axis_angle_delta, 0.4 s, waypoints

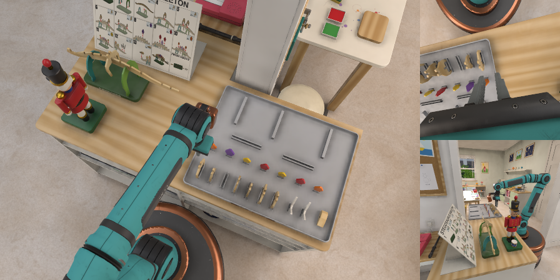R 421 -22 157, 1 1 -100, -1 100 1, 22. Base. Camera 136 -189 1146, 32 13 -94, 39 -92 1

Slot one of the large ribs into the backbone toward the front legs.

position: -1.8 -2.8 -5.0; rotation: -0.99 0.14 0.03 0.6
